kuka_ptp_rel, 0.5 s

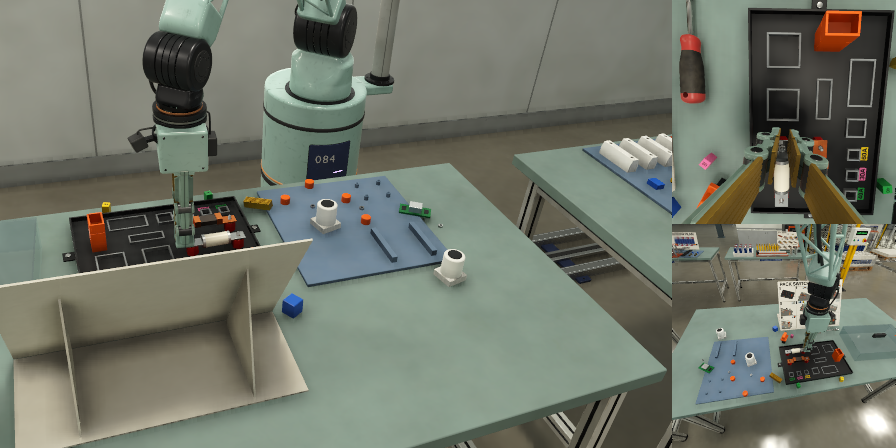R joints 41 38 102 0 41 56, 613 -508 856, 0 0 -100, -99 12 0, 13. Torso joints 5. Base. Camera 1671 -719 1617, -74 37 -56, 38 92 10

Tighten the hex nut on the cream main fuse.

PTP_REL {A1 -0.74, A2 0.35, A3 -0.84, A4 -0.25, A5 0.51, A6 -44.32}
